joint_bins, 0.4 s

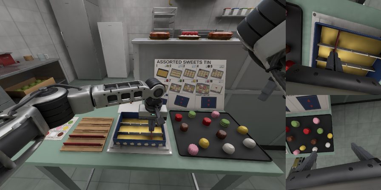R joints 122 1 99 80 57 87 102, 382 -525 1070, 0 0 -100, 0 -100 0, 110. L joints 86 -1 -91 75 87 -88 68, 434 -80 891, 0 0 -100, 14 99 0, 2. Torso joints 375. Base. Camera 129 -9 1269, 84 -9 -54, -10 -99 0

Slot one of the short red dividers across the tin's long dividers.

128 128 128 128 128 128 128 255 128 128 128 129 127 128 129 37 128 128 128 128
